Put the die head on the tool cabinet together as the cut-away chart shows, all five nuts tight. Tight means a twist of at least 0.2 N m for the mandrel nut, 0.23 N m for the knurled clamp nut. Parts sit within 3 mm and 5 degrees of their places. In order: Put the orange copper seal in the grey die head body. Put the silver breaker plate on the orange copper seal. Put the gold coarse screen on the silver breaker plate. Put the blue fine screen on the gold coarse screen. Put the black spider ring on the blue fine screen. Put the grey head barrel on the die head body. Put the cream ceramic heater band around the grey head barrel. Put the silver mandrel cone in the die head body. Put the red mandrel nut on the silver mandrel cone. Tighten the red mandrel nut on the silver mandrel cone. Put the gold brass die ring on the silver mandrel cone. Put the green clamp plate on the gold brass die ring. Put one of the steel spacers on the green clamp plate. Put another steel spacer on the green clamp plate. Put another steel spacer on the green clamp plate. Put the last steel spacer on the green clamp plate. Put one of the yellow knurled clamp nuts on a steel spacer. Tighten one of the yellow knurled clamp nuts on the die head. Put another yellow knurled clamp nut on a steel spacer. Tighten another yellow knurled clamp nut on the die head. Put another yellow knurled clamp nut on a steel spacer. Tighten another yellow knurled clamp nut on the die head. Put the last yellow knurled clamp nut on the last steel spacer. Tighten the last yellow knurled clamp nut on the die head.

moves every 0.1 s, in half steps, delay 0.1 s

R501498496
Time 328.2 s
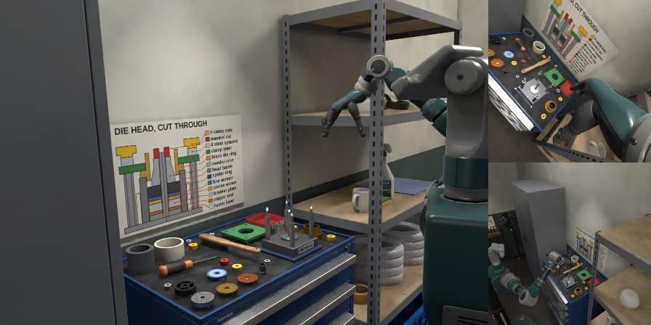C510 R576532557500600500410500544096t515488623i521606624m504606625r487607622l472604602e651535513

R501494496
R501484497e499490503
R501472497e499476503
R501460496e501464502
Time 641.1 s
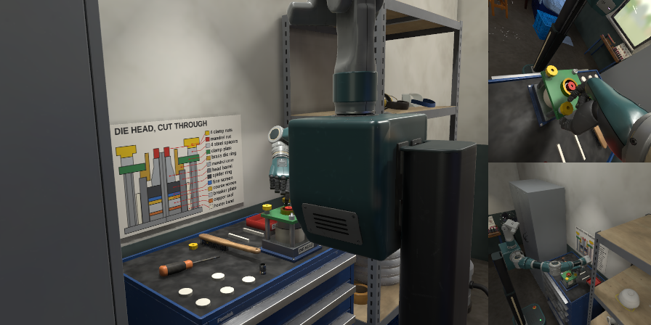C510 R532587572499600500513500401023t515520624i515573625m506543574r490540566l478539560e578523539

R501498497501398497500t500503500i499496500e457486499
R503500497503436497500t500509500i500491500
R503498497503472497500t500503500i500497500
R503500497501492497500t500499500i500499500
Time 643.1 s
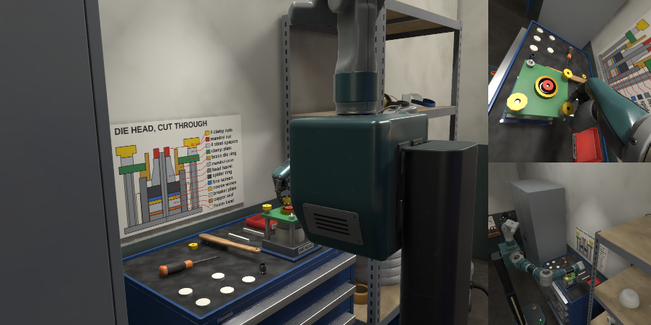C510 R532587572500600499403500478012t515528624i515566625m506544563r490541557l478541552e617525528

R501498497502586499500
R501498497503582501500
R501498496503578501500
R501498496502576499500
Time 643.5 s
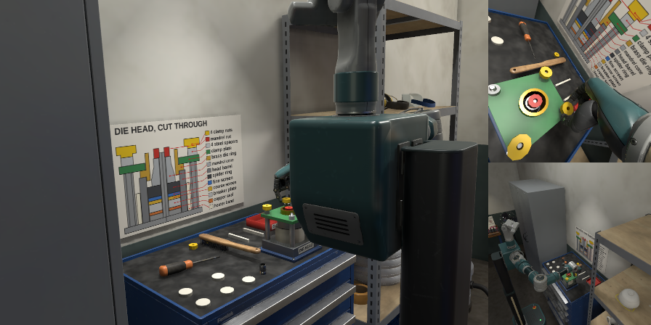C510 R532587572501600499405501531013t515528624i515566625m506545562r490543556l478542551e624527523

R501498496500578500500t500518495i503479493
R501498496500580500500t501520494i504477492
R501498496500586500500
R501498496502594499500i504478492
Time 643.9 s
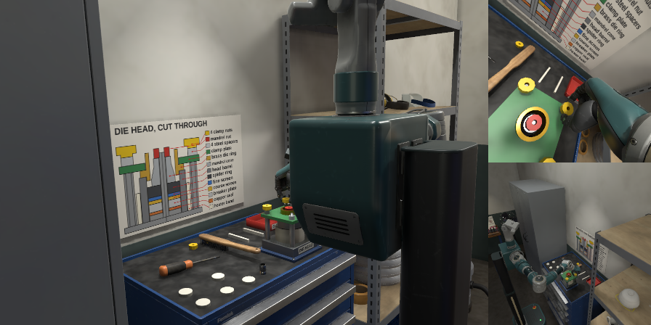C510 R532587572500600499436500577013t515528624i515566625m506545562r490543556l478542551e625527523

R499498496502602499500t501519494
R499500496500608500500t502520494i502477492e420480544
R499500496500612500500t502518494i501480493
R499500496499614498500t503521493i502478492e396476540
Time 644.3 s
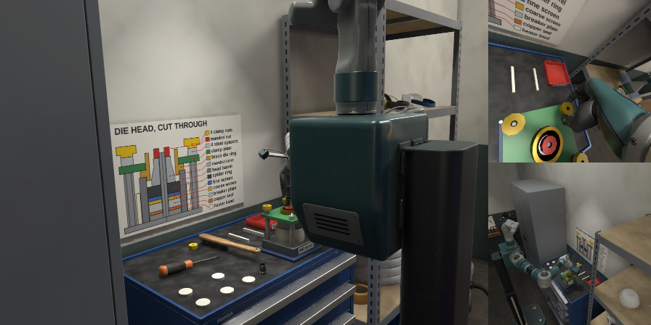C510 R532587572499600500512500599013t514527624i517565625m506545562r490543556l478542551e608523532

R499500496499616498500i502479492
R501498497499616498500e403490525
R499500498497616499500
R501500496498614501500e417496513
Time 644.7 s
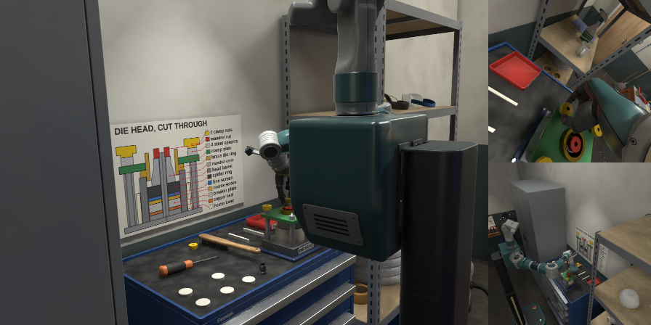C510 R532587572500600501581500558013t514527624i516564625m506545562r490543556l478542551e588521538

R499500496498596501500t502512497i501488497e434482505
R499498496498556501500t500501500i500499500
R499498496498500501500t500499500i501501500
R499500496498442501500t500498500i501501500
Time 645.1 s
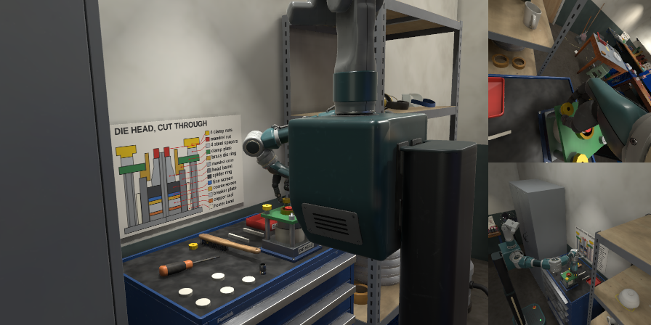C510 R532587572500600500600500508014t513526624i515566625m506545562r490543556l478542551e580519538

R499498496500402500500t500498500i500501500e555488493
R501498496500388500500t500497500i500502500
R500498494500386500500t501496500i500505500m500499504r500499502l500499501
R501498496501386502500i500505500m500499506r500498506l501498505e595506476
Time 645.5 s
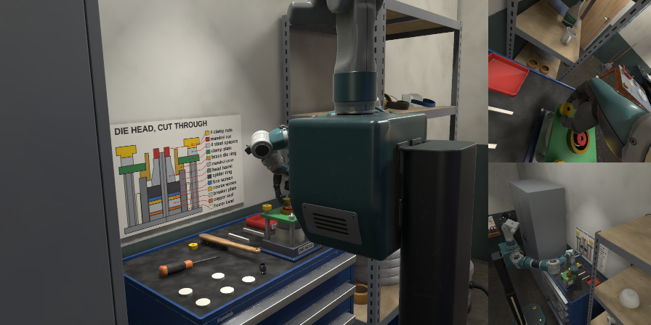C510 R532587572500600500579500561018t514524624i516568625m506545562r490543556l478542551e590517537

R499498496501386502500m500500506r500499504l500499504
R499498496501386502500m500500506r500497504l501498504
R501500496500390500500m500500505r500498504l501498503
R501500497501394502500i499500500m500499504l501499503
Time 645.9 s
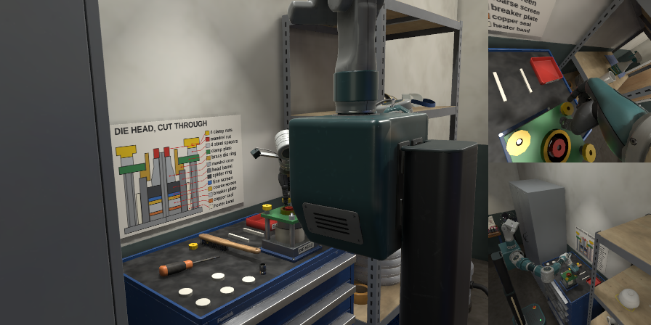C510 R532587572500600500508500600023t514521624i516573625m506544569r490541561l478540555e610520531

R501500497501400502500m500499503
R501498497501410502500r500500502l500500501
R501498497499418503500m500500501r500501502l500500501
R500498500499422503500l500500501
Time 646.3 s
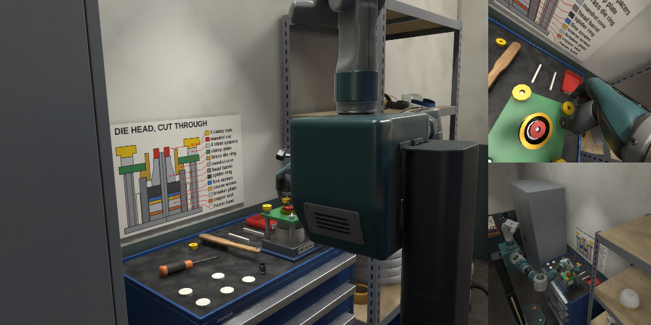C510 R532587572501600500440501580022t515521624i515573625m506543574r490539565l479539558e624526524

R500498500499424503500
R500498500499424503500
R499498498500424500500
R499498498500418500500
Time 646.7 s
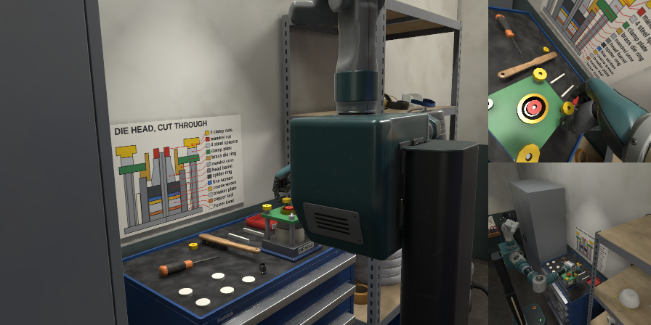C510 R532587572501600500407501536023t515521624i515573625m506543574r490540566l479539559e625526523

R499496496501414502500
R499496496501406502500
R501498496500394500500
R499498496500386500500
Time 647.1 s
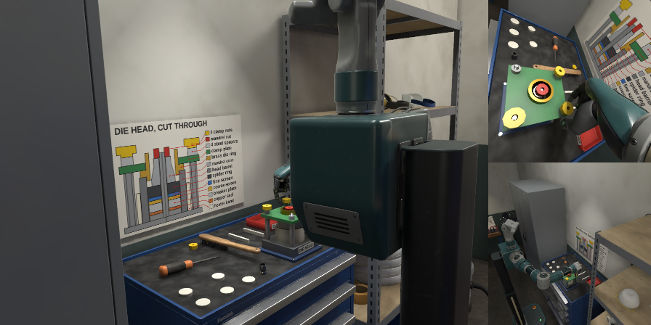C510 R532587572500600500403500476023t515521624i515573625m506543574r490540566l479539559e616525529

R499498496500386500500e386498544
R501498496500386500500
R502498495499384498500e382494526
R502500495501384497500
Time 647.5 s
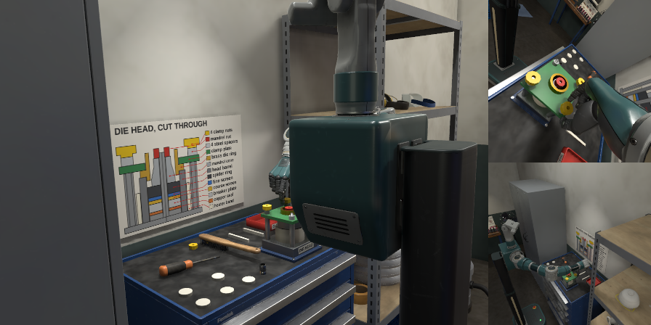C510 R532587572499600500451500413023t515521624i515573625m506543574r490540566l479539559e595525537

R501496496501386497500e405492509
R502498495501386497500
R501498497503386497500i500499500e443488502
R501500497503410497500t500505501i500495500
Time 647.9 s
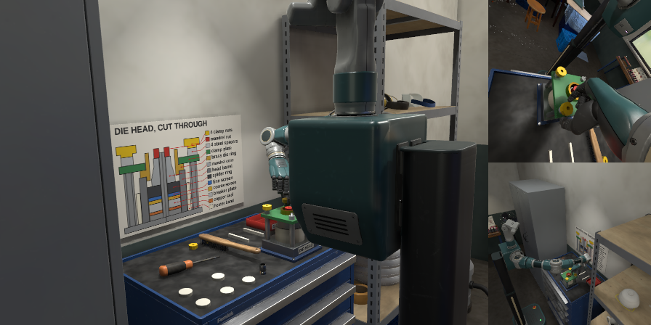C510 R532587572498600499531500405023t515521624i515573625m506543574r490540566l479539559e577523539

R501498497501450497500t500510501
R504500499501482497500t500504500i500494500
Rt500505500i500494500
Rt501502499i500498499
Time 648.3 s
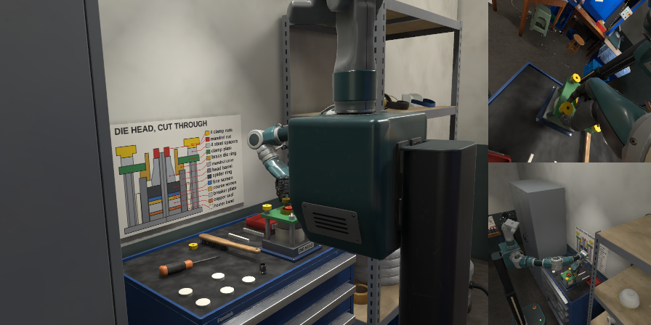C510 R532587572499600499568500427015t514526625i515569626m506543574r490540566l479539559e573521539

R501498496t502511497i502490497m500500499r500500499
Rt503520494i503483494m500500497r500500497l501501498
R501498496500528500500t503529490i504474491
R501498497500574500500t505538483i506465484m500500497r500500497l501500497e510510498
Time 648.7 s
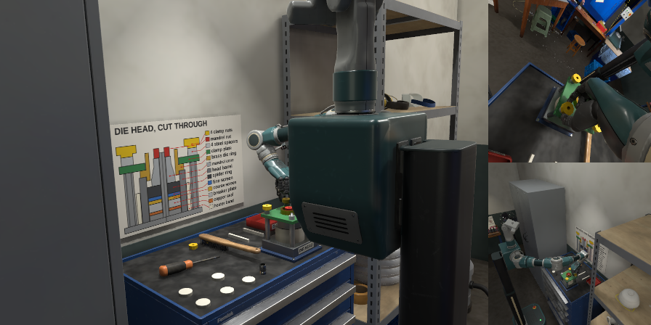C510 R532587572500600500567500426012t515528624i515567625m506543572r490540564l479539558e573521539

R503498497500604500500t505539482i506464483m500500497r500500497l500500498
R501498496500612500500t506537483i506465484m500500497r500500497l500500498
R501496496500614500500t508535485i505467485m500500497r500500497l500500498e570508494
R501496496501616502500t510533486i504469486m500500497r500500497l500501498
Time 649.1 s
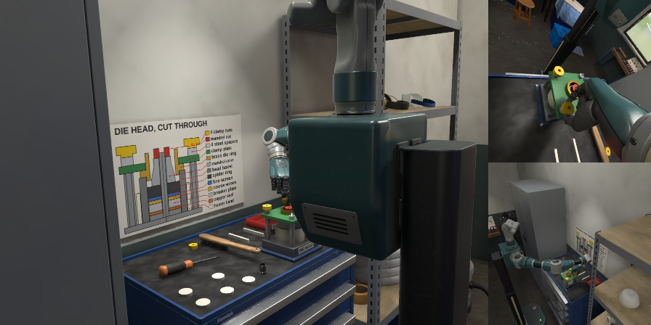C510 R532587572500600500500500400010t510530623i517566625m506543569r490540561l479540555e580524539

R501496496501614502500t511530488i503471488m500500497l500501498
R501498496501614502500t510528490i503474490m500500497r500501498l500501498e606502474
R499498498502614499500t509526491i502476491r500501498l500501498
R501498496502614499500t509525491i501477491m500501498
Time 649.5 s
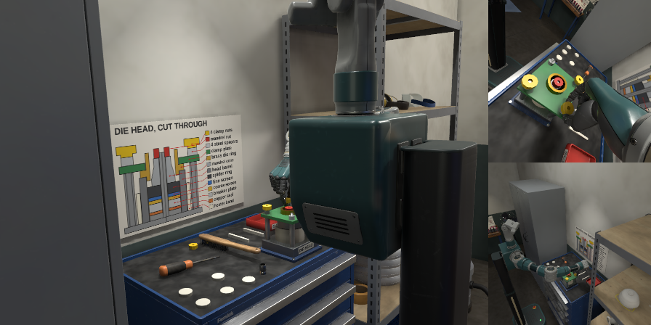C510 R532587572501600499427500432010t512530624i518566625m507543565r490541558l479541552e600524535

R501498496503608501500t509524491i502477492r499501499l500501499
R501498497501598504500t506523492i504479493m500501499
R501498496503590501500i503478493m500501499r500501499
R500498494502582499500t504525491i503476491r500502499
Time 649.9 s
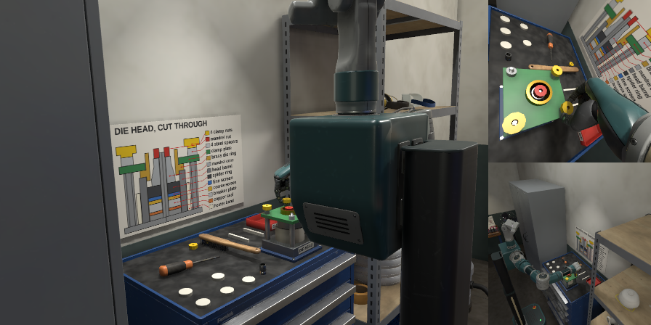C510 R532587572500600499400500501011t516529624i516567625m506545563r490542557l478542551e619526527

R500498494502578499500
R499500496502576499500
R499500496502576499500
R499498496502578499500
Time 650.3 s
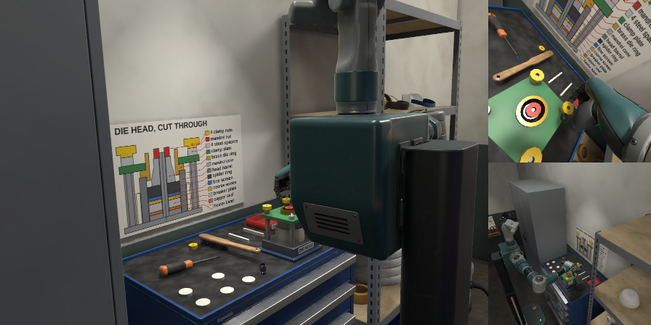C510 R532587572500600499416501554012t516529624i515566625m507545563r490543556l478542551e625527522

R499498496502580499500
R499498496502586499500t503526490i505475491
R499498496502594499500e453486530
R499498496500602500500
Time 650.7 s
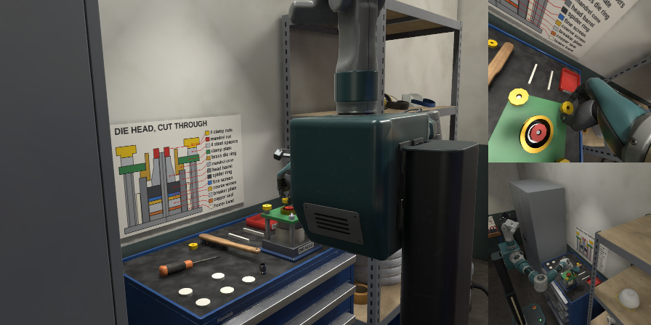C510 R533587572500600500461500592012t516529624i517566625m506545563r490543556l478542551e623527524

R497498497500608500500t505528489i501472489e416478544
R497498499499612498500t507530488i500470487
R499498498499614496500t509531488i500471487e393476539
R499500498499616496500t510530488i500473488
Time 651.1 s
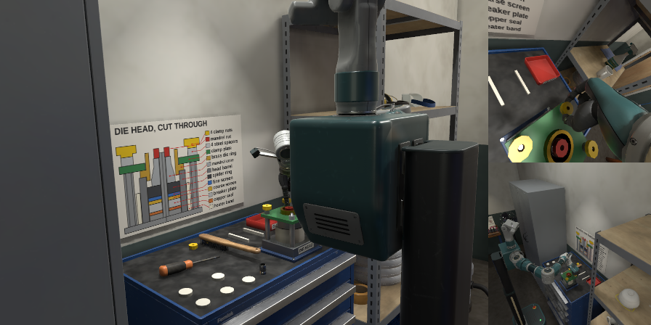C510 R532587572499600500537501593011t512529624i520565625m506545563r490543556l478542551e607523533

R499498498499616498500t511529489i500474489e400490524
R501500497499616498500t510528490i502476491
R501500496499614498500t507524492i503480493e419492511
R499500498499584498500t503511497i500490497e438486506
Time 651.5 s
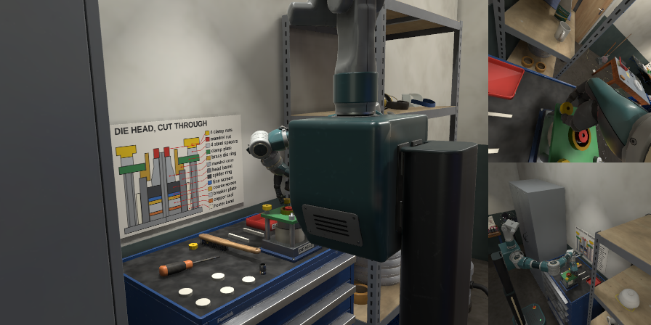C510 R532587572499600500597501526012t516528624i516565625m507545563r490543556l478542551e583520538

R499498498499542498500t498500500i499500500
R501498497500484500500t499499500i500501500
R501498496498434501500t500499500
R502498493498406501500t500498500i500501500e555490493
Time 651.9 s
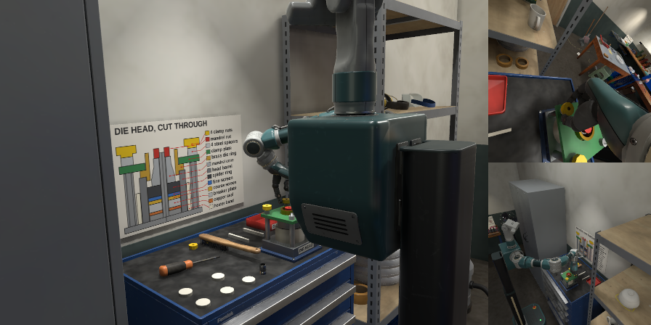C510 R532587572500600501598500521015t514526625i515568625m507545563r490543556l478542551e581519538

R502498493500400500500t499497500i500503500
R501498496502398499500t500493499i500507500m500499505r500498503l501498502e577498484
R499498496502398499500t501495500i500505500m500498507r500499503l500499503
R499498496500398500500i500502500m500498507r500498506l500498506
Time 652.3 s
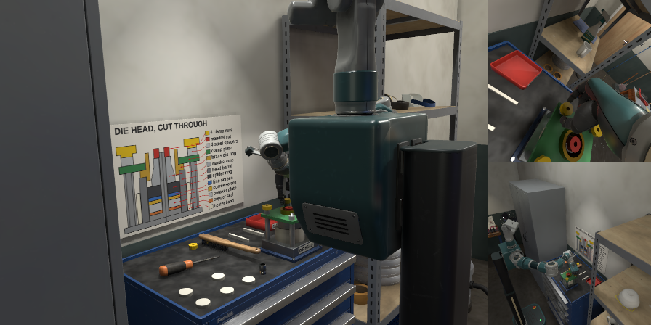C510 R532587572500600500559500581022t514521624i515573625m507544565r490542558l478541552e594517536

R501500496500398500500m500500506r500499504l500500504e592516466
R501500496500398500500t500501500m500500505l500500502
R499498496501398502500r500500502l501500502
R499498498501402502500r500500502l500500502
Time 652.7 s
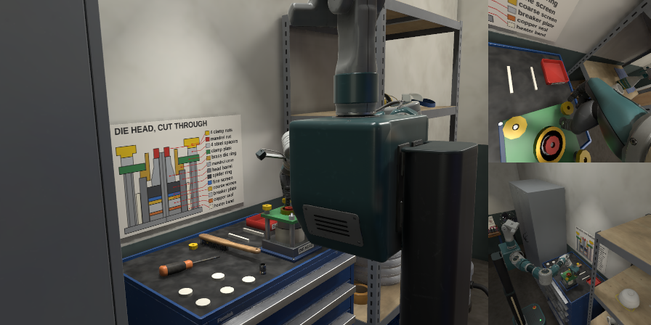C510 R532587572501600500489500599023t515520624i515573625m507543573r490541562l478540557e612521530

R499498498501408502500r500500502
R499498498499414503500r500500502l500500501
R499498498499420503500
R500498500501424502500t500501500r500499502l501499501
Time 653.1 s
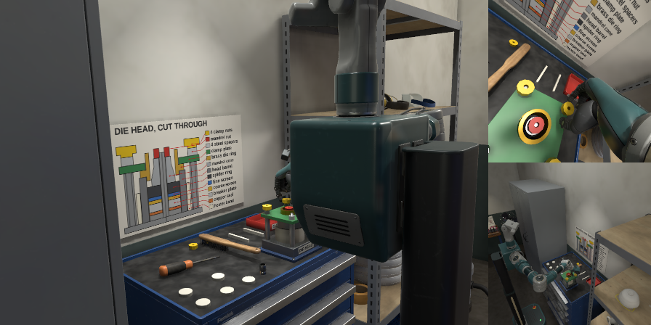C510 R532587572501600500431500572023t515520624i515574625m507543574r490541565l478540559e624526523

R502498499501448502500t500505500i500496500
hold
R501498496t500505500i500496500
R500498494498504501500t500504500i500496500
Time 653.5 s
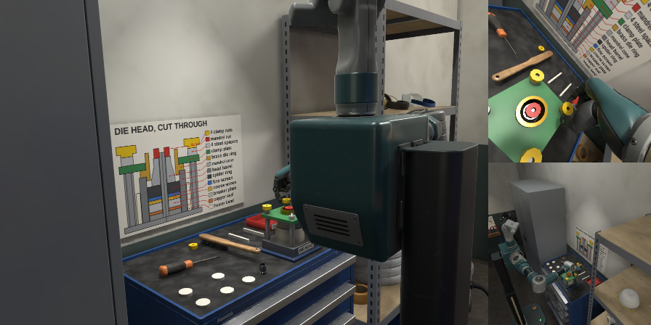C510 R532587572500600500412500548016t515525624i515570625m507543574r490540566l479539560e626527522

Rt500504500i500496500
R499500496500504500500t500499500i500498500
Rt501510497i501490497m500500499r500501499l500500499
Rt503526491i504476491m500500497r500500497l500500497
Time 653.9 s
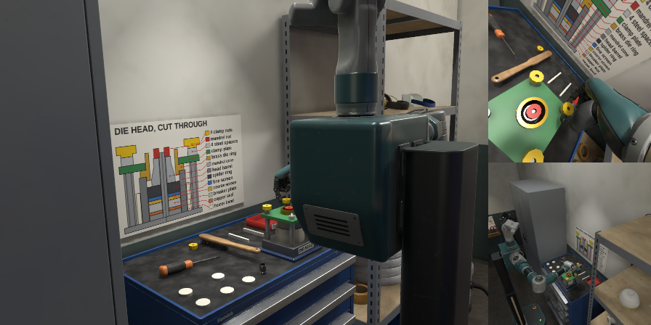C510 R532587572500600500414500551015t515526625i515568625m507543574r490540566l479539560e626527522

Rt504538483i506465484l501500497
Rt504538483i506465484m500500497r500500497
Ri506465483m500500497r500500497l501501497
Rm500500497r500500497
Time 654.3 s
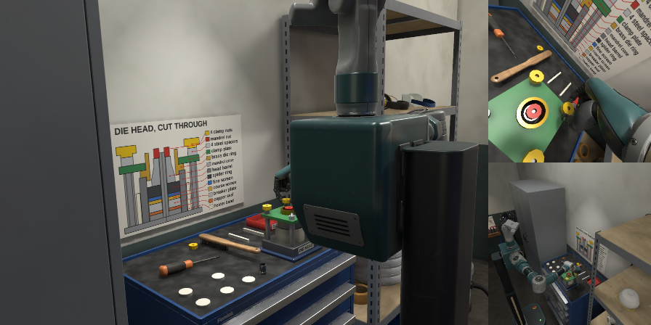C510 R532587572500600500414500551010t514529624i516566624m507543570r490540563l479539557e626527522

R499498498t506537483m500500497r500500497l500500498
Rm500500497r500500497l500500498
hold
Rm500500497r500501498l500501498
